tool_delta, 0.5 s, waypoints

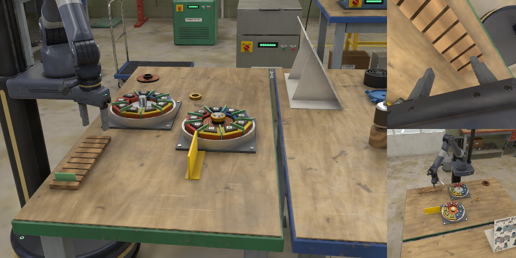R -319 550 1206, 0 100 0, -87 0 50, 70. Base. Camera 641, -1 43 90, 100 3 0

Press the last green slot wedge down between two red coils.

R698441518500501457500 B500500500
